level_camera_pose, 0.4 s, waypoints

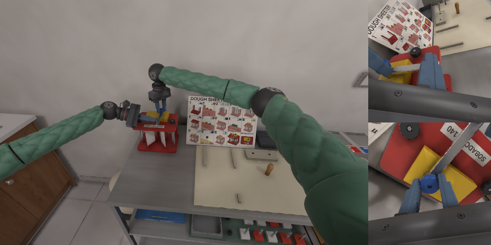R -126 462 754, 0 100 0, -73 0 -69, 29. L -155 458 649, 95 31 8, -11 55 -83, 0. Base. Camera 1561, 0 59 81, 100 0 0
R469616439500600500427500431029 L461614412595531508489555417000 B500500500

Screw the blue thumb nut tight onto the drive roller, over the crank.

R469615439500600500404500473016 L461614412595531508489554417000
